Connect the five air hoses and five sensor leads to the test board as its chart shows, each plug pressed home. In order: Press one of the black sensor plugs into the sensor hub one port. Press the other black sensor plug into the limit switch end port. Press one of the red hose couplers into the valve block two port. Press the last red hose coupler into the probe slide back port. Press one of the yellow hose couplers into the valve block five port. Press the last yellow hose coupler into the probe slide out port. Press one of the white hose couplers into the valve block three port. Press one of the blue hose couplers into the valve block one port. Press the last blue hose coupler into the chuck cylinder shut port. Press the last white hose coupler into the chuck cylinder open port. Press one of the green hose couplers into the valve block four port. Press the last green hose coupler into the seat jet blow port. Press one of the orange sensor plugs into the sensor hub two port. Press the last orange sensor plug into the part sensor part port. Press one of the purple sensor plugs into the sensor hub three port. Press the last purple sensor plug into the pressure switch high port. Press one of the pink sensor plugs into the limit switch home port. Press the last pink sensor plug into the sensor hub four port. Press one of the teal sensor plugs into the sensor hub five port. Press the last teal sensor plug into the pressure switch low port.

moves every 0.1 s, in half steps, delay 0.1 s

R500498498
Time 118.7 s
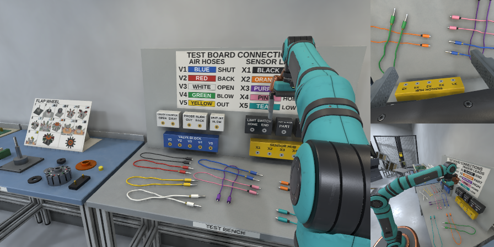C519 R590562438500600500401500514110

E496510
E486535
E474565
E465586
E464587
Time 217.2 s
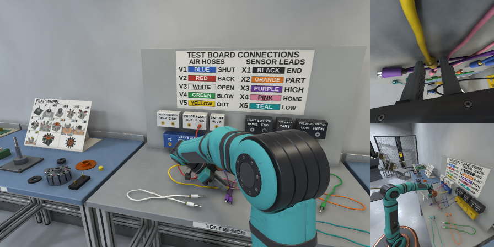C519 R540639445576564489514500599024

hold
hold
hold
hold
hold
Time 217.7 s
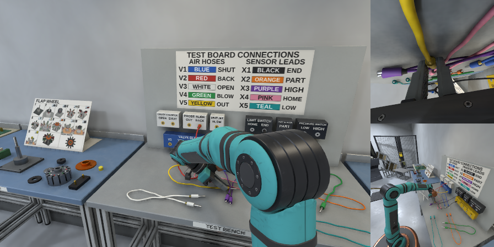C519 R540639445576564489514500599014

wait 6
R492496497500494500500
R480494498500488500500
R464490499502478500500
R456484501502472500500
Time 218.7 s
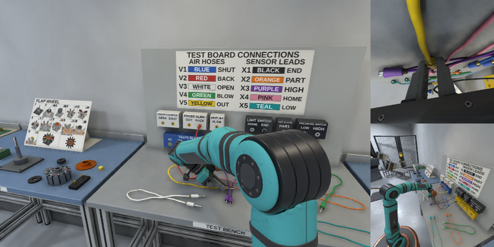C519 R537638445577564494508500600014

R452468504500466500500
R452452505500464500500
R453434509500464500500
R454422512502466500500
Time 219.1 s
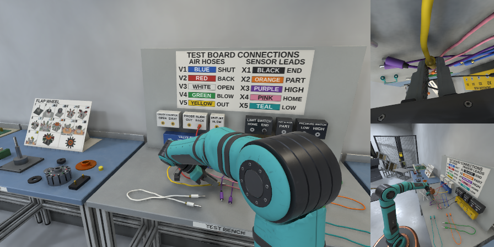C519 R529633446577564508489501599014

R454416518502466500500
R453416524500464500500
R455418526500462500500
R457422531500462500500
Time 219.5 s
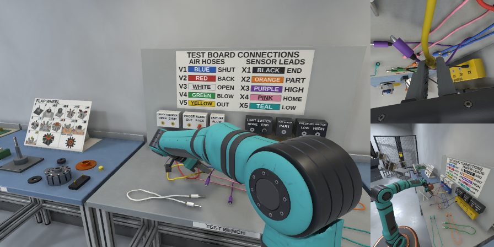C519 R519617450572564526465501594014

R455430533502460501500
R453436537502460501500
R451444541502460501500
R449452548502460501500
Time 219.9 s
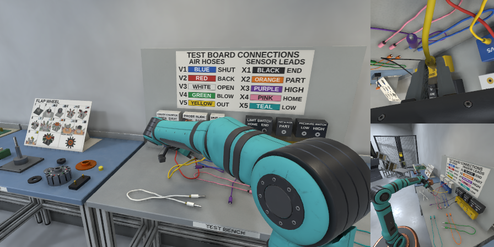C519 R512606456565564541446501584014

R448462559502460501500
R447464568502460501500
R448468575500460500500
R450468579500460500500
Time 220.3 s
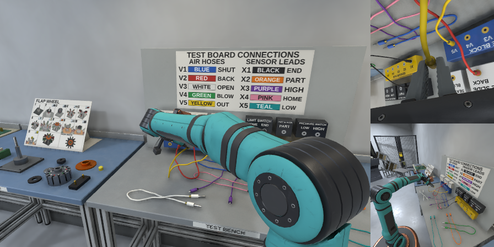C519 R501599469552564557425501567014

R459474583501460502500
R468480589501462502500
R483484593503462501500
R497488598503464501500
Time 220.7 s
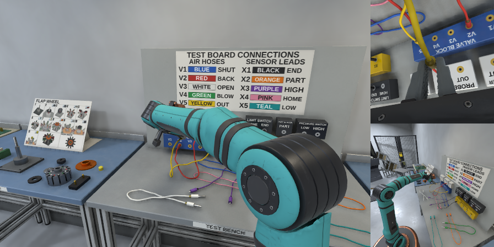C519 R495595482539564566413501550014

R514496593503466501500
R525500587501470502500
R527506571501476502500
R524506553501484502500
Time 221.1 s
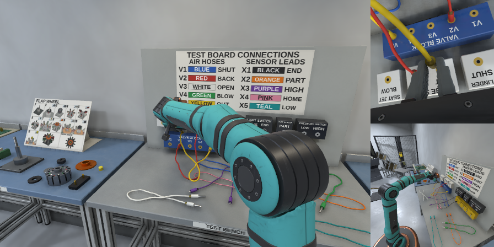C519 R496595499524564573405501531014

R517502535
R511500522
R507496515
R505496511
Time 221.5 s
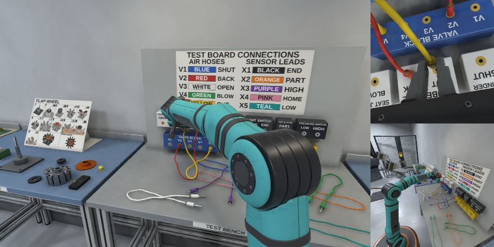C519 R499596506520564574403500526014

R505496511
R504498509
R504498507
R503496505
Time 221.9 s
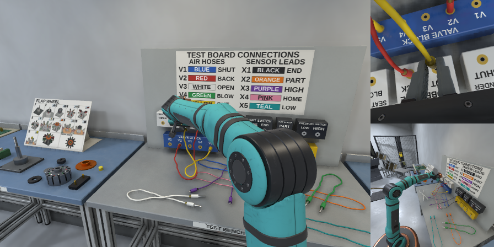C519 R500596508520564574404500526014

R503496503
hold
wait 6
R504496501
R505494503
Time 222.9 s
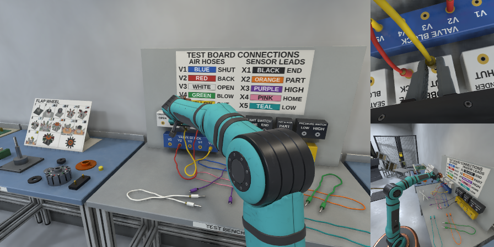C519 R500596509520564574404500526014

R503494505
R503496505
R503496505
R503496505
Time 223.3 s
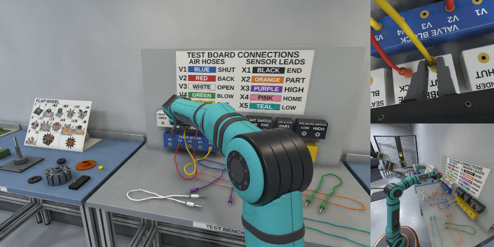C519 R500596510520564574404500526014

R503496503
R502498502
R505498503
R503498505
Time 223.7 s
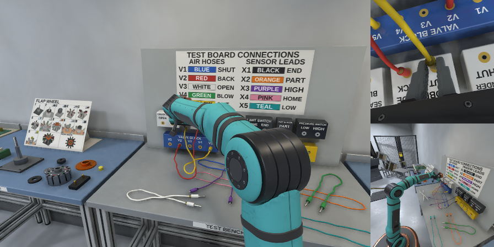C519 R500596511520564574404500526014

R504498509
R502500510
R504498509
R505498511
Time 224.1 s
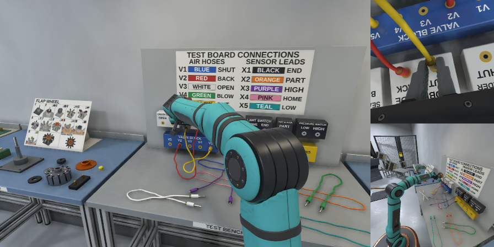C519 R501596513521564574404500527014

R505498511
R505498513
R507498513500498500500
R507498511
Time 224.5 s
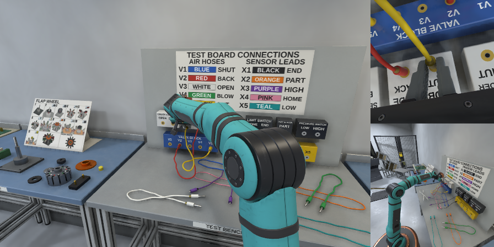C519 R501596515521564574404500527014

R507498511
R507498513
hold
R504498509
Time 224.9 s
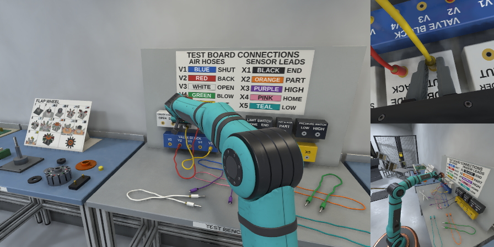C519 R502596516520565574403500526014

R504498507
R506498509
R506498509
R506498509
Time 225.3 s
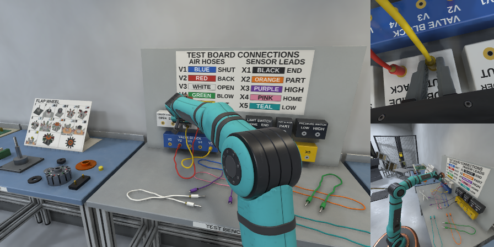C519 R502596517520564574403500526014

R506498509
hold
hold
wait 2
R503500503
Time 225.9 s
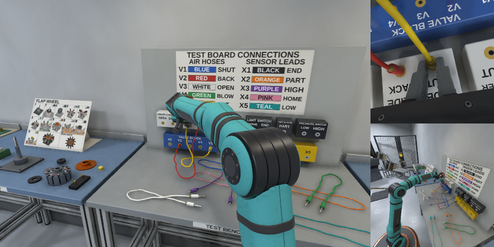C519 R502596518520565574403500526014

R503498503
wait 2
R502498502
R502496500
hold
R502498498
R503498497
hold
R503496497
hold
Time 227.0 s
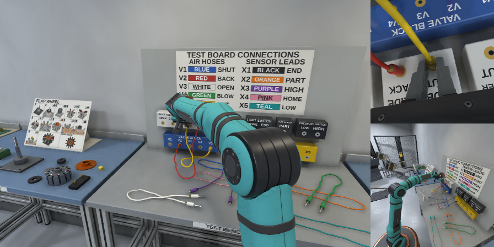C519 R502596518520564574403500526014

hold
R501496496
hold
hold
R501496494
hold
R502496498
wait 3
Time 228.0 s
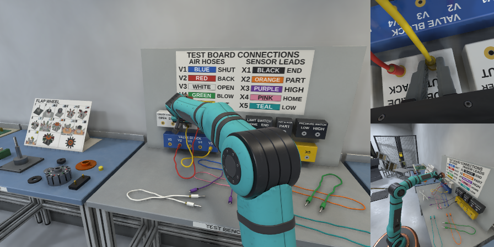C519 R502596518520564574403500526014

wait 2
R502496498500500500515
R502496498500500500514
hold
R503498497
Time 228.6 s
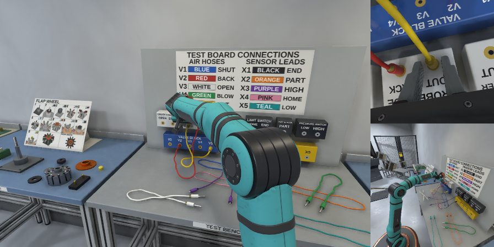C519 R502595518520564574403501526028

hold
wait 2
R501494494
R499490488
R494482475
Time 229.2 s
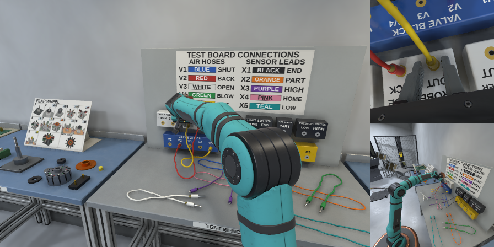C519 R502595518520564574403501526028

R492474463
R488466454
R489460449
R491470461
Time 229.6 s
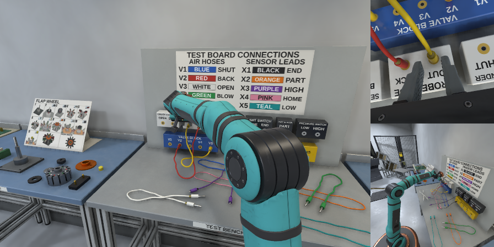C519 R500590511520564574403501526028

R497480478
hold
hold
hold
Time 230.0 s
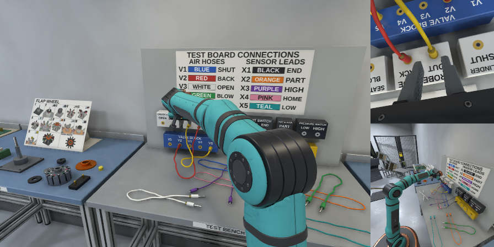C519 R500588508520564574403501526028

R496488480500502500500
R488480464500506500500
R476466436500510500500
R470460415500514500500
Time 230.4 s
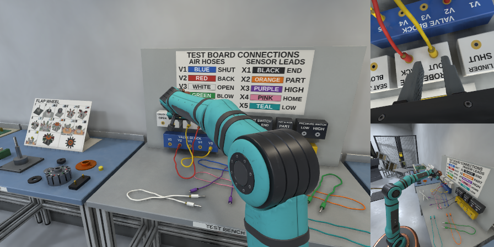C519 R497586503522564573404501529028

R469460401500518502500
R469470394501520502500
R476480392500524500500
R484488389500530500500
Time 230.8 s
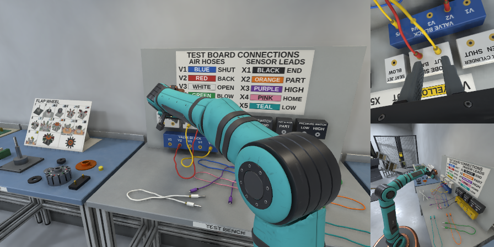C519 R492580485530564571408500540028

R496496388500536500500
R504504389498538501500
R507510394497540499500
R506516399497542499500
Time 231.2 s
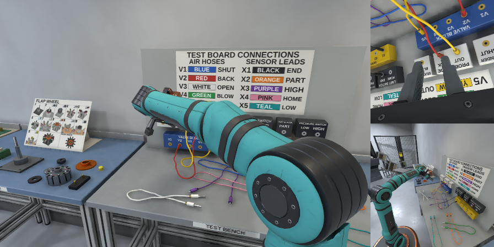C519 R491581468543564564417500556028

R509522408500542500500
R512526416500542500504
R514530424498542501500
R514532431497542500500
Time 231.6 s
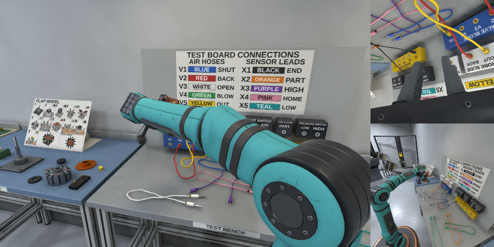C519 R492585452558564551434499575032

R514534437497542500497
R515538443498542499500
R515544450498544499500
R514550457498544499500
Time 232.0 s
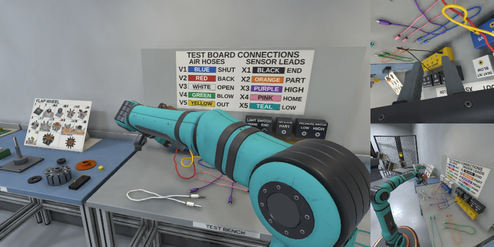C519 R495591441568564535455499589029

R514560460497542501500
R515568461497542501500
R517580464499542502500
R519588470500540500500
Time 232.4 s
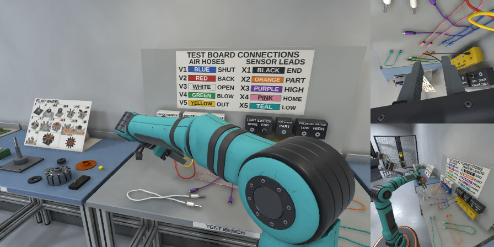C519 R497602434575564516479500598029

R523598479500534500500
R525598486498526500500
R525592493498516500500
R522578500498510500500
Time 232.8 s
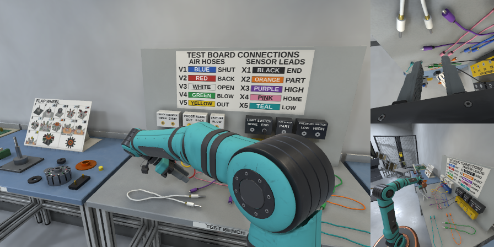C519 R501620431577564501499500600029

R518558503
R512540504
R508522504
hold
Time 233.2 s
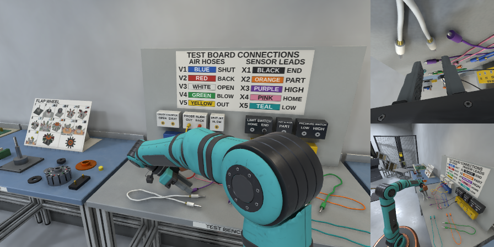C519 R503630432577564498502501600029

hold
hold
hold
R504502498502500502496
R508508500
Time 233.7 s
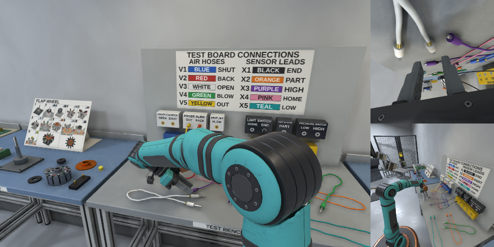C519 R504631432577564498502501600026

R514516500
R518522500
R518526498
R514524498
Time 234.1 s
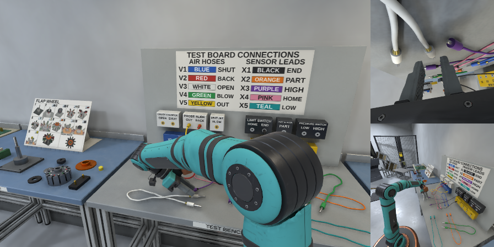C519 R506634432576564498502500600025

R508520498
R506516496
hold
hold
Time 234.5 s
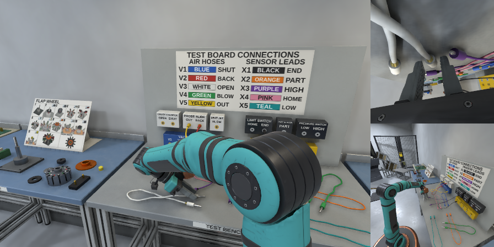C519 R507639432576564498502500600025

R502498498
R502498498500500500475
hold
hold
hold
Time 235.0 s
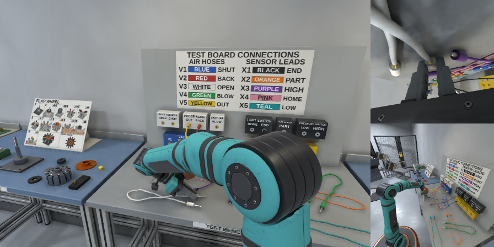C519 R508639432576564498502500600014

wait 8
R498482500500498502500
R494466502500496502500
R488440502500492502500
R482424503500490502500
